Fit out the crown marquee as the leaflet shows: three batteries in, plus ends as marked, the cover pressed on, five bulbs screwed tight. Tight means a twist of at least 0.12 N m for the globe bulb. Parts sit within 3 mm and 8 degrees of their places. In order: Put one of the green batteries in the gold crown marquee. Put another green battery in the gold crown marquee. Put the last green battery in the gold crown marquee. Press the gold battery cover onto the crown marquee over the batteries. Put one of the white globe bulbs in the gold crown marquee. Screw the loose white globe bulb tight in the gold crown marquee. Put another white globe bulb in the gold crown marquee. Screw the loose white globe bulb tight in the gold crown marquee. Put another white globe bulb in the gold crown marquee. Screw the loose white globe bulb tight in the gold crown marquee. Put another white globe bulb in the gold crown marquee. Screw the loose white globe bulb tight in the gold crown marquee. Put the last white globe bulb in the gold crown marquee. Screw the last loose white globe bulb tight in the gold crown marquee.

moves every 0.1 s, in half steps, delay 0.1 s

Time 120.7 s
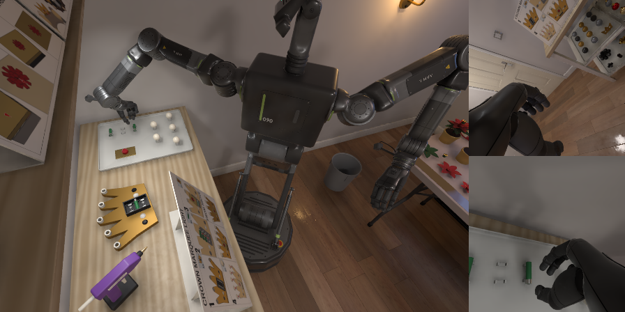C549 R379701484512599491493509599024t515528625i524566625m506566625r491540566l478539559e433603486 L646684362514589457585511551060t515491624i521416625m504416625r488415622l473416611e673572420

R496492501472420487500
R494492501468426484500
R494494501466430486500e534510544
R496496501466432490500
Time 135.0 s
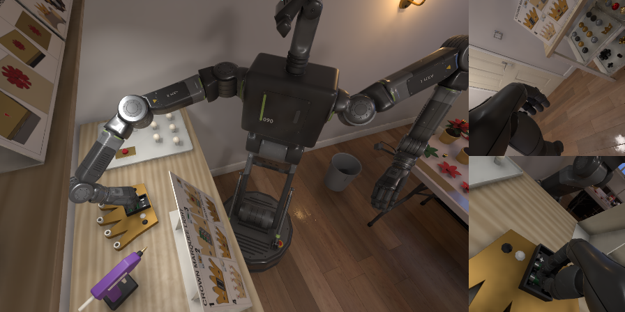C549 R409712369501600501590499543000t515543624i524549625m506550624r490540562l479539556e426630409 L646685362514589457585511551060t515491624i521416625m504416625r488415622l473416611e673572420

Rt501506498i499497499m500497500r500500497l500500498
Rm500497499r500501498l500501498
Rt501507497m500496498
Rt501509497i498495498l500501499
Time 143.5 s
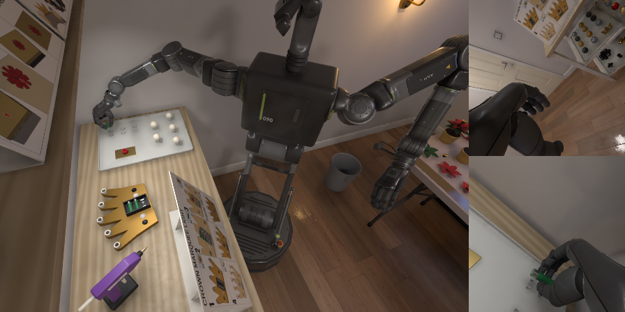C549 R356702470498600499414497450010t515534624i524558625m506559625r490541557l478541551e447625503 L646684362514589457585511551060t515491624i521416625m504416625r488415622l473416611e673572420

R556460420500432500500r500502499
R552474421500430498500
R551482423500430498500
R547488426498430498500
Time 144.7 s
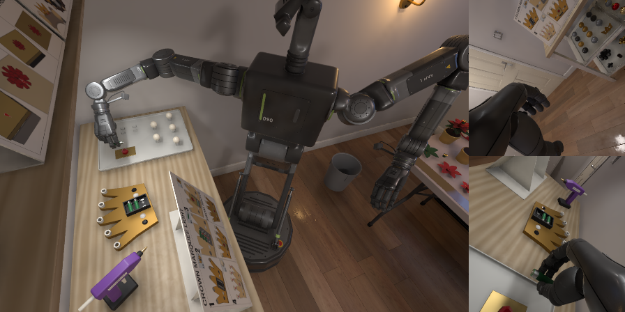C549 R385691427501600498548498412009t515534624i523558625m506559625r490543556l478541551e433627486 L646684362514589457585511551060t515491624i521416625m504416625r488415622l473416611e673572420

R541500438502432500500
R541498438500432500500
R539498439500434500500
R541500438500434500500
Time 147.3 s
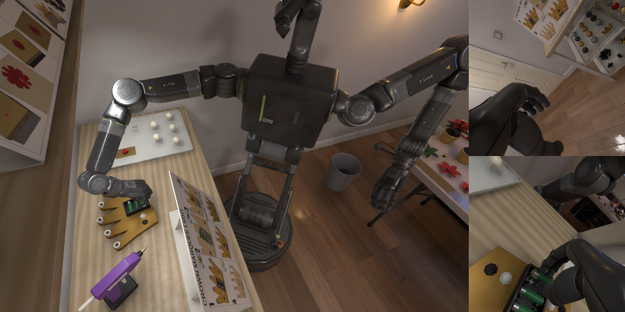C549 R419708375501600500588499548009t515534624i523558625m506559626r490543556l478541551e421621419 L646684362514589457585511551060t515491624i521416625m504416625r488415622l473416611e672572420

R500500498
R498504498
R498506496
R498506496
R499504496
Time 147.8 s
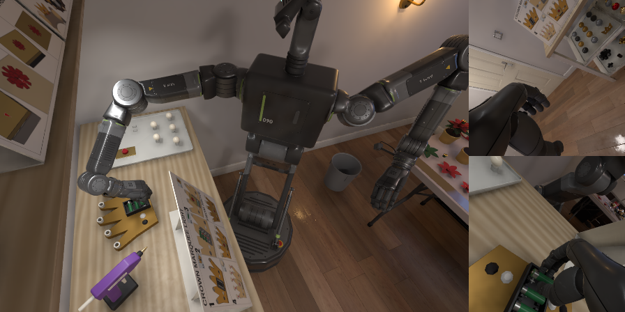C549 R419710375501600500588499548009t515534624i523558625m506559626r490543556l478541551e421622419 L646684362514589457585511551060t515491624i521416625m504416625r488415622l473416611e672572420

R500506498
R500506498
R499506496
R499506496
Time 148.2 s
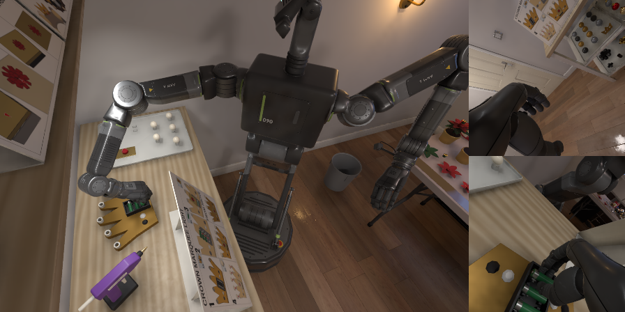C549 R419711374501600500588499548009t515534624i523558625m506559626r490543556l478541551e421623418 L646684362514589457585511551060t515491624i521416625m504416625r488415622l473416611e672572420

R500506498
R500506498
R500506498
R500506498
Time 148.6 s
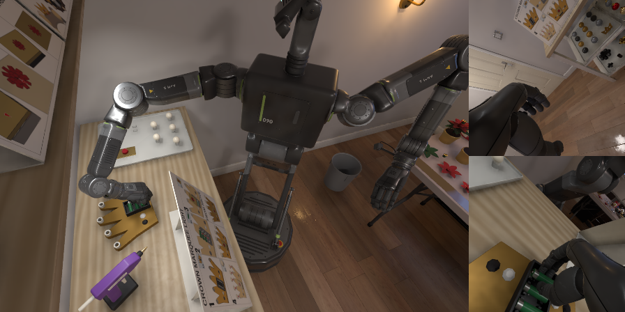C549 R419712374501600500588499548009t515534624i523558625m506559626r490543556l478541551e421623417 L646684362514589457585511551060t515491624i521416625m504416625r488415622l473416611e672572420

R500498498
hold
hold
hold
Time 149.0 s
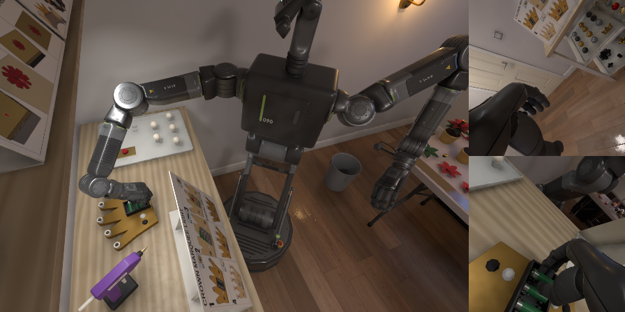C549 R419712374501600500588499548009t515534624i523558625m506559626r490543556l478541551e421623418 L646684362514589457585511551060t515491624i521416625m504416625r488415622l473416611e672572420

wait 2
Rt501511497i499495499m500495498
Rt500504499i500498499m500498499
Rt500499500i500501500m500501500
Rm500501500
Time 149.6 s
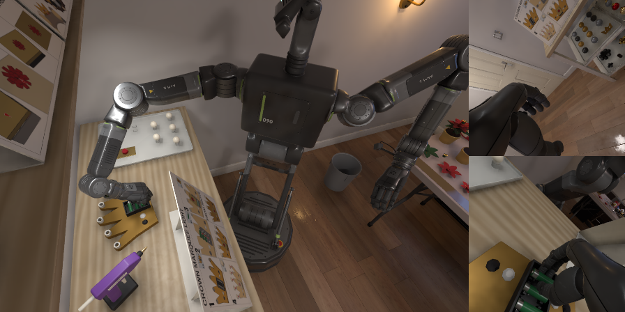C549 R419712374501600500588499548011t515534624i523559625m506559626r490543556l478541551e421623418 L646684362514589457585511551060t515491624i521416625m504416625r488415622l473416611e672572420

Rt500498500i500501500m500502500
Rt500498500i500501500m500502500
Rt500497500m500502500
Rm500502500
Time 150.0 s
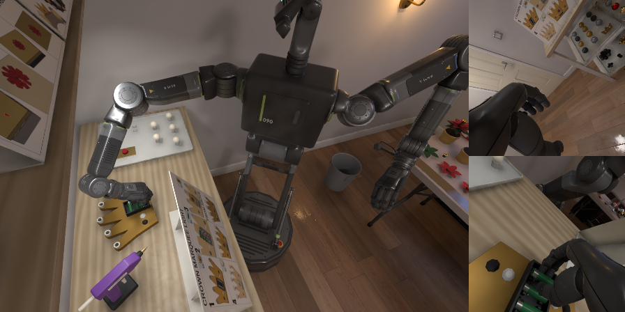C549 R419712374501600500588499548013t515533624i523561626m506560625r490543556l478541551e421623418 L646684362514589457585511551060t515491624i521416625m504416625r488415622l473416611e672572420

R500498500t500497500
R500494500t500496501m500503501
R500488500
R502482500t500499501m500501501
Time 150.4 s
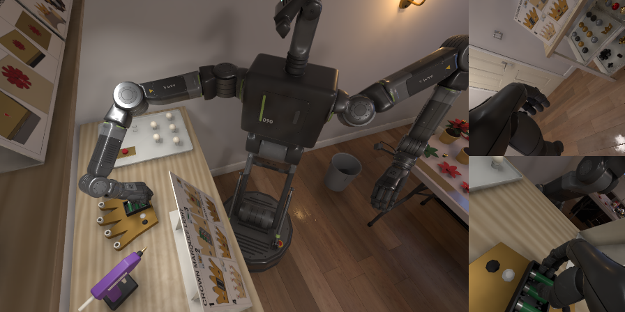C549 R419711374501600500588499548017t515530624i523561626m506562626r490543556l478541551e421623418 L646684362514589457585511551060t515491624i521416625m504416625r488415622l473416611e672572420

R502482502t500502500i500501500m500500499r500500503l500499503
R502488502r500498506
Rm500499500r500499503l501497504
Rr500498505l501499504
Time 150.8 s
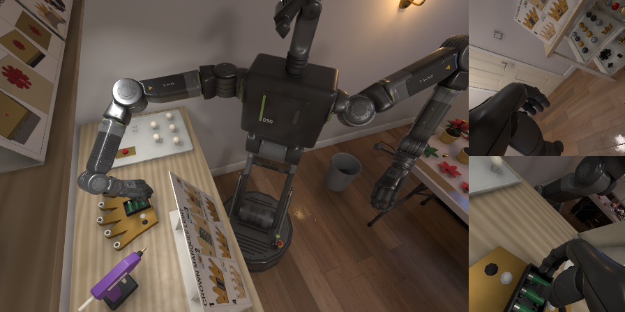C549 R419708375501600500588499548016t515531625i523562626m506563625r490542560l478540554e420621420 L646684362514589457585511551060t515491624i521416625m504416625r488415622l473416611e672572420

Rr500499505l500499504
hold
Rt500506500i500494500m500494500l500500502
R499502496r500500501
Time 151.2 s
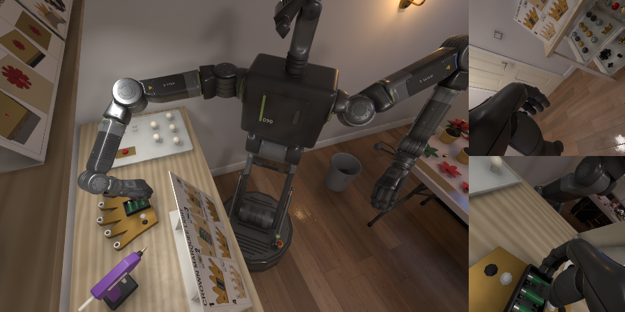C549 R419708375501600500588499548015t515532625i523562626m506562626r490541565l478539558e420621420 L646684362514589457585511551060t515491624i521416625m504416625r488415622l473416611e672572420

R499504496t500505500i500494500m500494500
R500508498t500505500i500494500m500494500
R500510500t500505500i500494500m500494500
R500510500t500505500m500496499
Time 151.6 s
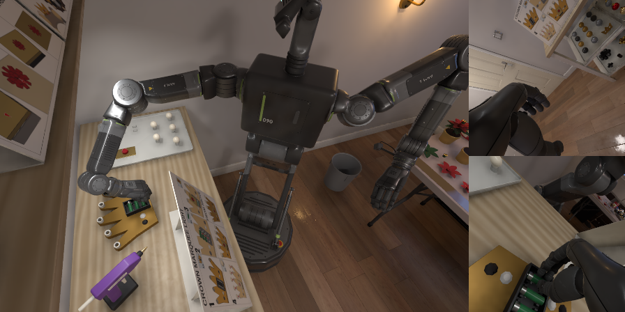C549 R419710375501600500588499548000t515539625i524554626m506553626r490541566l478539559e421622419 L646684362514589457585511551060t515491624i521416625m504416625r488415622l473416611e672572420

R500508498t500504498i499496498m500497498
R498510498t501506497i499496498m500496497r500500498l501500499
R498514498r500500497l501500498
R498514498l501500497
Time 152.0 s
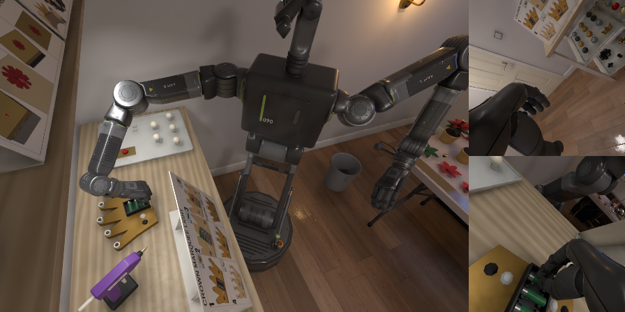C549 R420711375501600500588499548000t515542624i523550625m507553625r490541564l479539558e421623419 L646685362514589457585511551060t515491624i521416625m504416625r488415622l473416611e672572420

R498514498r500500497
R496514499l500501498
R498500498r500501498
hold
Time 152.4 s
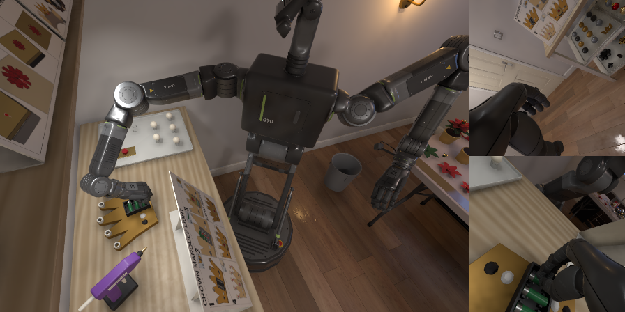C549 R420712375501600500588499548000t515542623i524550625m507553625r490541561l479540555e421624419 L646685362514589457585511551060t515491624i521416625m504416625r488415622l473416611e672572420

hold
hold
hold
hold
R498482498
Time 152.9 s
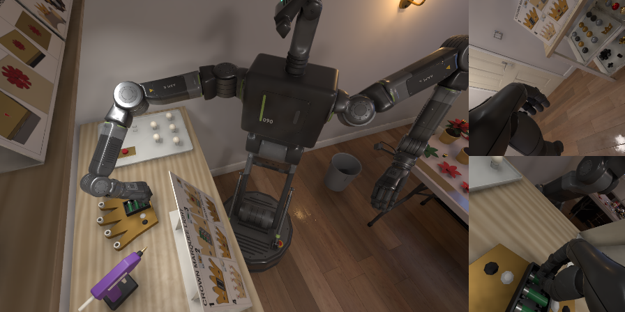C549 R420712375501600500588499548000t515542623i524550625m507552625r490541561l479540555e421624419 L646685362514589457585511551060t515491624i521416625m504416625r488415622l473416611e672572420

R498458502500502500500t501500500i500502500m500501500r500500501
R502432518500512500500t500489501i501512501m500513501r500500502l500500502
R507418535500526500500t500479501i501520501m500519501r500500503l500499504
R511422557500546500500t500480501i500517500m500520500l500499504
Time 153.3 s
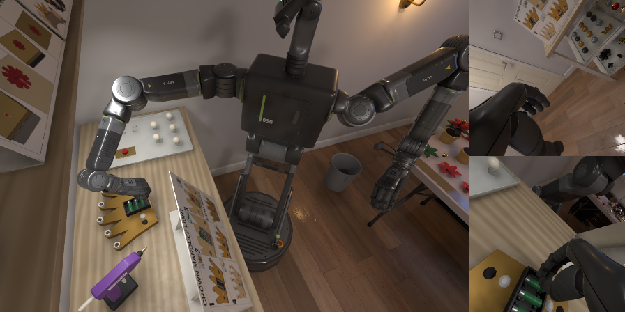C549 R420700378500600500592500540015t515532624i524561626m507562625r490541563l479540557e418618430 L646684361514589457585511551060t515491624i521416625m504416625r488415622l473416611e672572420

R515434571500562500500t500487500i499513499r500500502
R514454577502570500500
R512468575502572500500r500499501
R509480573500572500500r500499501
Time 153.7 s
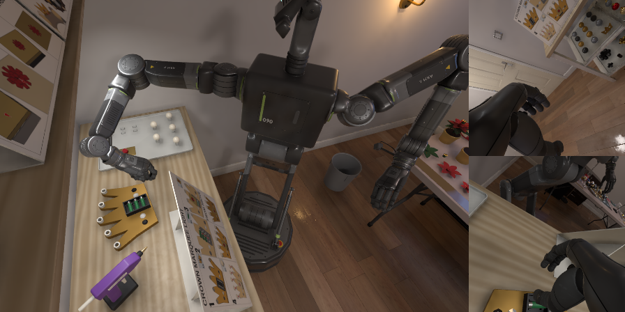C549 R423689394499600500600501493040t515520624i523574625m507575625r490541565l478539560e420616460 L646684362514589457585511551060t515491624i521416625m504416625r488415622l473416611e672572420

R509484567500570500500e549520635
R508486565500570500500
R506488562500570498500
R500492561502570500500
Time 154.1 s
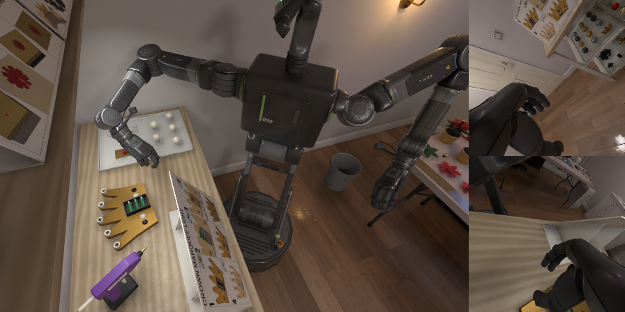C549 R425686408499600500584501445041t515519624i523574625m507575625r490540566l478539560e432620486 L646684362514589457585511551060t515491624i521416625m504416625r488415622l473416611e672572420

R495494559502570500500
R485496558502570500500e580510587
R477496557500572500500
R468498552500570500500
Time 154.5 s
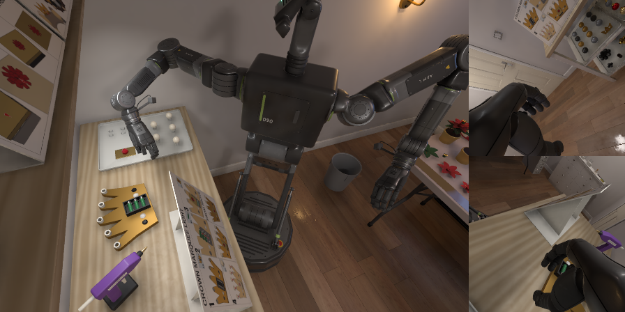C549 R423686419500600501551501414041t515519624i523574625m507575625r490540566l478539560e447622503 L646684362514589457585511551060t515491624i521416625m504416625r488415622l473416611e672572420

R464500551502570500500
R459502545502570500500
R455504542502572502500e550484532
R448506537502570502500
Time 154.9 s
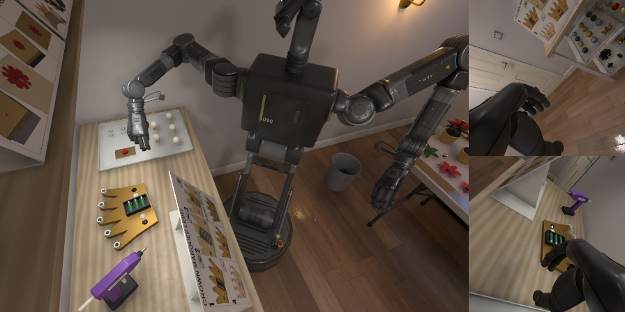C549 R415686430501600502502502400041t515519624i523574625m507575625r490540566l478539560e459619511 L646684362514589457585511551060t515491624i521416625m504416625r488415622l473416611e672572420

R441508530500570500500
R434508522500570500500
R434510518502570500500e489472493
R430510519502570500500e482480488
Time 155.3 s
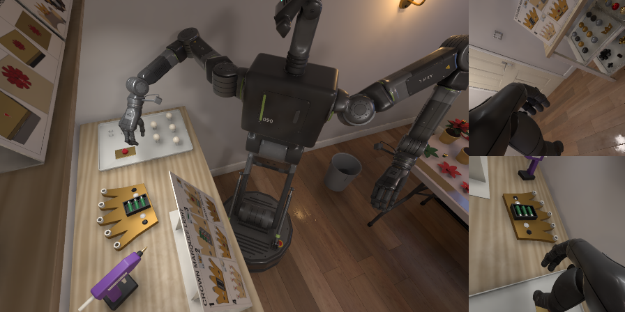C549 R403688437502600502453502412041t515519624i523574625m507575625r490540566l478539560e459613512 L646684362514589457585511551060t515491624i521416625m504416625r488415622l473416611e672572420

R428514521502572500500e483494490
R423530526502570502500e476522485
R421548528502568502500e471540481 Le500498500
R432570523502554500500e469550476 Le500498502
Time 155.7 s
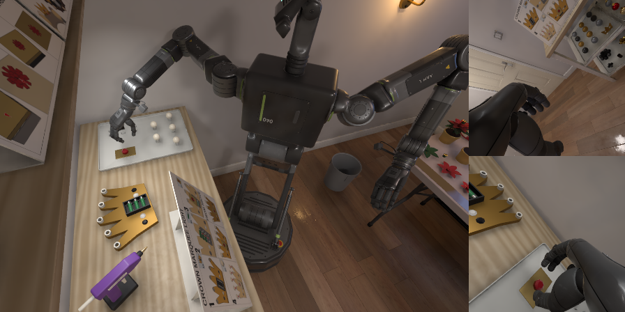C549 R385695444503600501413503451041t515519624i523574625m507575625r490540566l478539560e453616508 L646684362514589457585511551060t515491624i521416625m504416625r488415622l473416611e672572420

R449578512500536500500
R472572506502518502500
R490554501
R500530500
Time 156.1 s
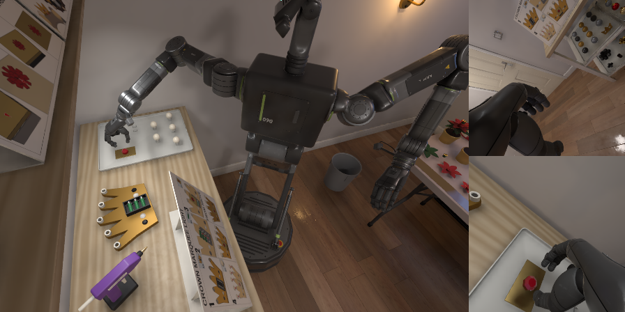C549 R378708446503600501406503466041t515519624i523574625m507575625r490540566l478539560e448624504 L646684362514589457585511551060t515491624i521416625m504416625r488415622l473416611e672572420

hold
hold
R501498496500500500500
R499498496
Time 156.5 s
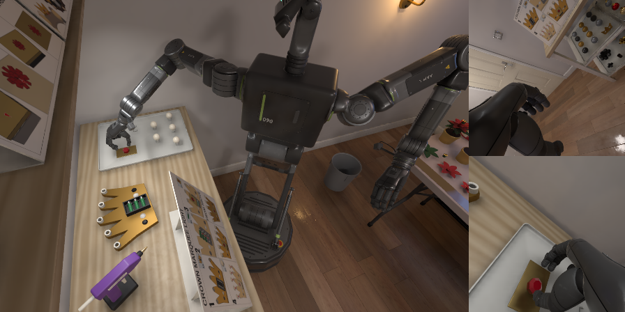C549 R378710446503600501406503466041t515519624i523574625m507575625r490540566l478539560e448624503 L646684362514589457585511551060t515491624i521416625m504416625r488415622l473416611e672572420

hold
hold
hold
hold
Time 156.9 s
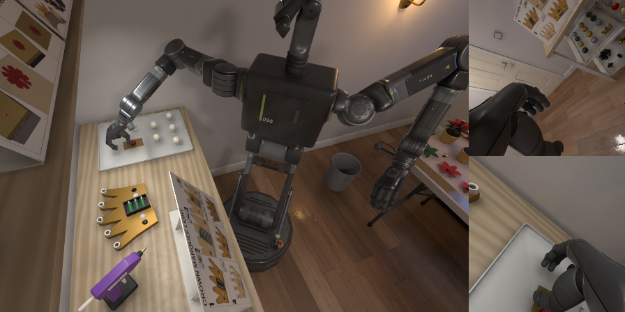C549 R378710446503600501406503466041t515519624i523574625m507575625r490540566l478539560e448624503 L646684362514589457585511551060t515491624i521416625m504416625r488415622l473416611e672572420

hold
R505500509
R509500523500498500500
R513498539500496500500
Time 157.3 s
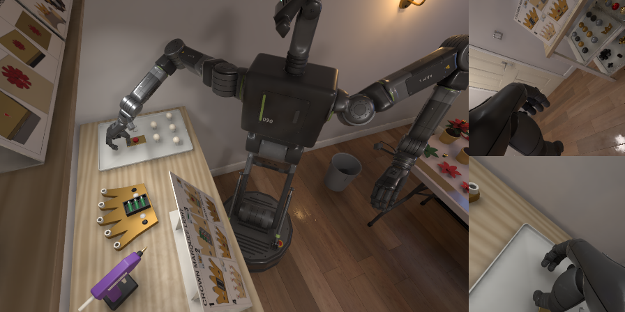C549 R379711447503600501406503466041t515519624i523574625m507575625r490540566l478539560e449624504 L646684362514589457585511551060t515491624i521416625m504416625r488415622l473416611e672572420

R516498548500494500500e529484525
R521506552500494500500
R520514548500496500500
R514524530
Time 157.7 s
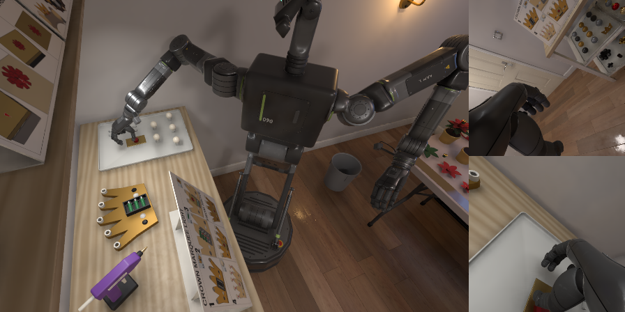C549 R383712459503600501408503462041t515519624i523574625m507575625r490540566l478539560e454620509 L646684362514589457585511551060t515491624i521416625m504416625r488415622l473416611e672572420

R505530511
R500528500
R500522498
hold
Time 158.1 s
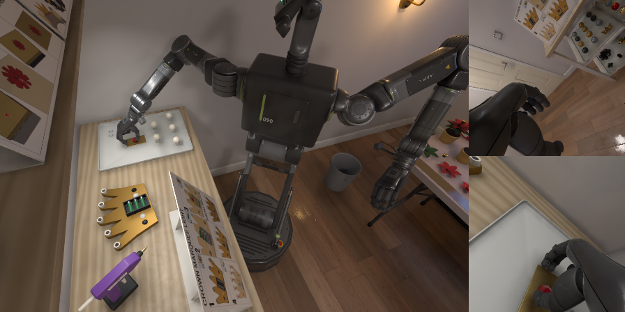C549 R383718460503600501408503462041t515519624i523574625m507575625r490540566l478539560e454623508 L646684362514589457585511551060t515491624i521416625m504416625r488415622l473416611e672572420

hold
R500500498
hold
R500498498
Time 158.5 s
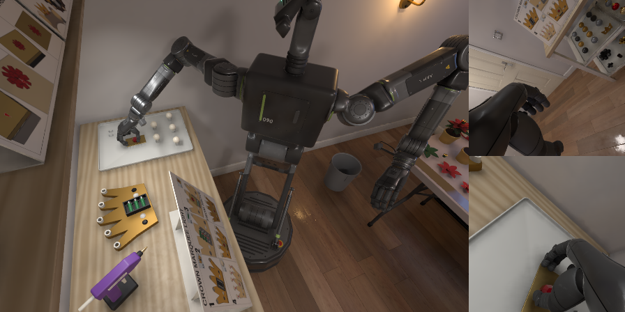C549 R383718460503600501408503462041t515519624i523574625m507575625r490540566l478539560e454624508 L646684362514589457585511551060t515491624i521416625m504416625r488415622l473416611e672572420

R500490498
R500476498
R503464506500498500500
R508458517
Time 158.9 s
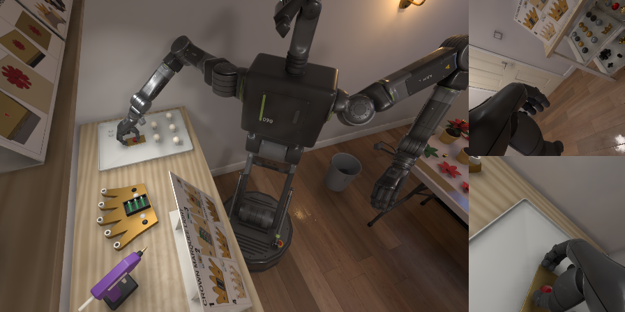C549 R383716461503600501408503462041t515519624i523574625m507575625r490540566l478539560e454620509 L646684362514589457585511551060t515491624i521416625m504416625r488415622l473416611e672572420

R509464527500498500500e516460512
R510480529500498500500e513470508
R505492524e511480507
Re506490503
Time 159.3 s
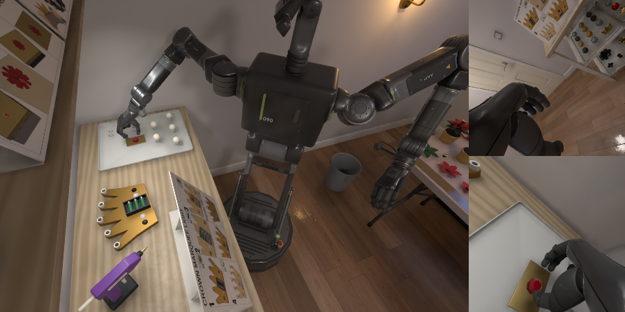C549 R385710466503600501408503460041t515519624i523574625m507575625r490540566l478539560e457614511 L646685362514589457585511551060t515491624i521416625m504416625r488415622l473416611e673572420

hold
hold
hold
R502498498
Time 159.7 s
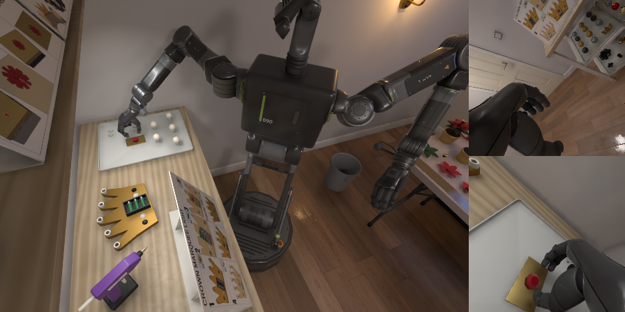C549 R385710467503600501408503460041t515519624i523574625m507575625r490540566l478539560e457613510 L646684362514589457585511551060t515491624i521416625m504416625r488415622l473416611e672572420

hold
R504498498
hold
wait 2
R502510498
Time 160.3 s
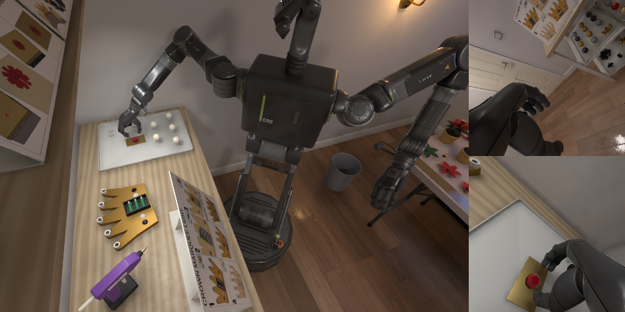C549 R385710467503600501408503460041t515519624i523574625m507575625r490540566l478539560e457613511 L646684362514589457585511551060t515491624i521416625m504416625r488415622l473416611e672572420

R500524498500498500500
R499532496
R499534494
R501528496
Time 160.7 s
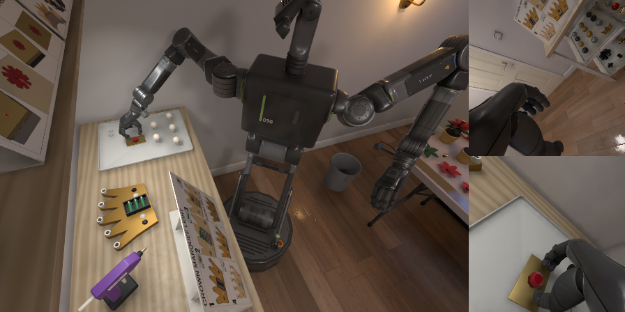C549 R385716467503600501409503459041t515519624i523574625m507575625r490540566l478539560e456618510 L646684362514589457585511551060t515491624i521416625m504416625r488415622l473416611e672572420

R502520498
R502510500
hold
hold
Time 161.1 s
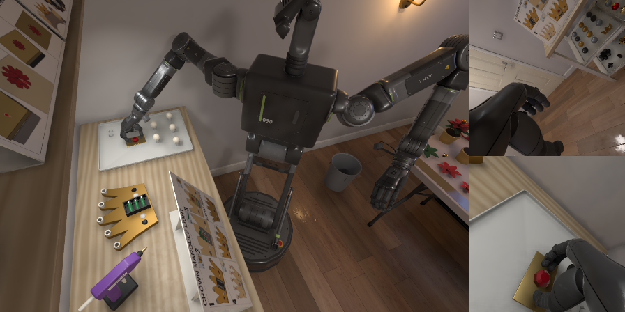C549 R385719467503600501409503459041t515519624i523574625m507575625r490540566l478539560e455620509 L646684362514589457585511551060t515491624i521416625m504416625r488415622l473416611e672572420

hold
Rt500503500i500498500m500498500
Rt500505500i500496500m500496500
R499498496t500505500
Rt500504500i500496500m500496500
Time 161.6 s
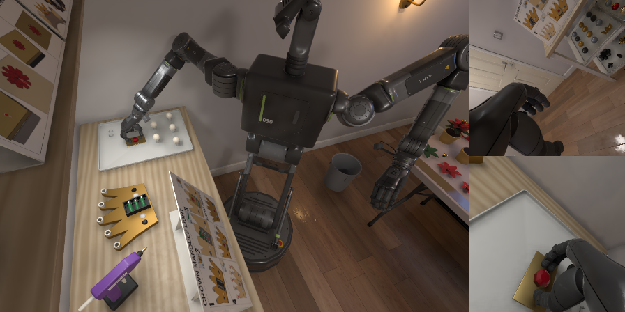C549 R385719467503600501409503459035t515523624i523572625m507572625r490540566l478539560e455620509 L646684362514589457585511551060t515491624i521416625m504416625r488415622l473416611e672572420

Rt500504500i500496500m500496500
Rt500504500i500496500m500496500
Rt500499500i500496500m500496500
Ri500501500m500496500
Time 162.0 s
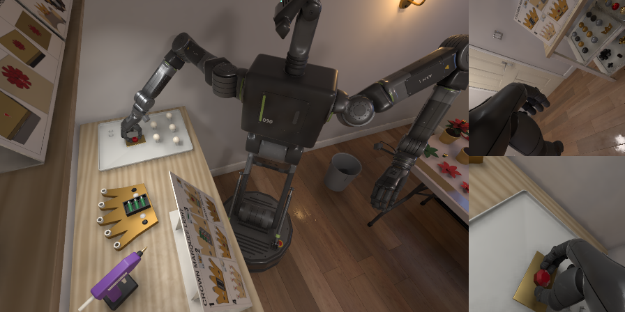C549 R385719467503600501409503459027t515526625i524568625m507567625r490540566l478539560e455620509 L646684362514589457585511551060t515491624i521416625m504416625r488415622l473416611e672572420

Rm500496500
Rm500498500
Rt500506499i500497500
Rt500508498m500499499r500500497l501500497
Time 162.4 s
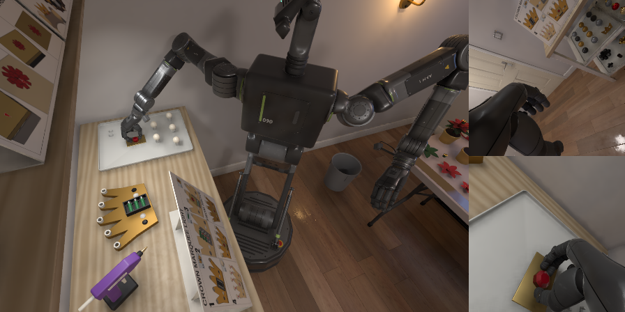C549 R385719467503600501409503459028t515524624i524568625m507564625r490540566l478539560e455620509 L646684362514589457585511551060t515491624i521416625m504416625r488415622l473416611e672572420

Ri500496500
Rt500507499m499496499r500500497
Rt500508499i499496499m499495499r500500497l501500497
Rt500509498i499495498m500495498
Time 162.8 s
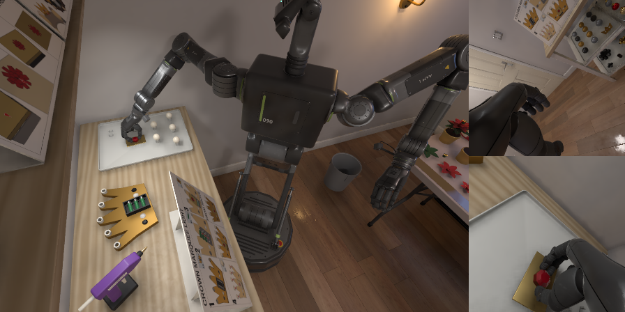C549 R385719467503600501409503459025t515526624i524566625m506565625r490540562l479539556e455620509 L646684362514589457585511551060t515491624i521416625m504416625r488415622l473416611e672572420

Rr500500497
Rt501510498i500495499m500495498r500500497l500500498
hold
hold
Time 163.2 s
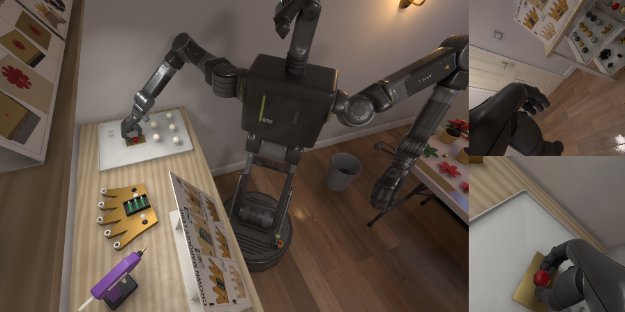C549 R385719467503600501409503459024t515526624i524566625m506564625r491540559l479539554e455620509 L646684362514589457585511551060t515491624i521416625m504416625r488415622l473416611e672572420

R502478498t500510498r499501498l500501499
R503456494
R505432475
R504422449502498500500r500502499l500501499e513472508
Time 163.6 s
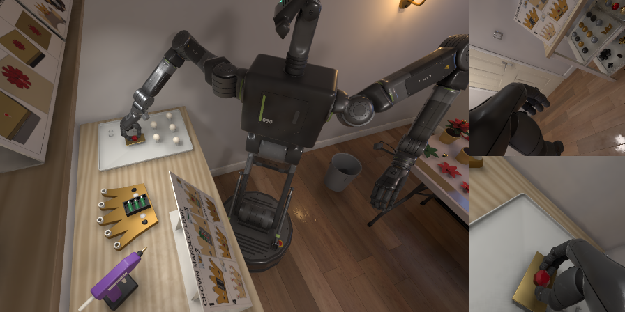C549 R386713466503600501409503459024t515527624i524566625m506564625r490541557l479540552e457615510 L646684362514589457585511551060t515491624i521416625m504416625r488415622l473416611e672572420

R498432422
R492454402500498500500
R492472388
R496482386500496500500
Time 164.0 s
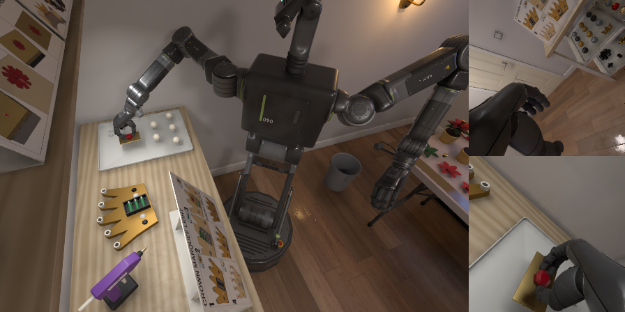C549 R384701450503600501409503458024t515527624i524566625m506564625r490542556l478541551e452616507 L646685362514589457585511551060t515491624i521416625m504416625r488415622l473416611e672572420

R504488385500496500500e451524460 Le500498500
R514494385500496500500e452524456
R520496389e452516452
R526500390500496500500e448510442
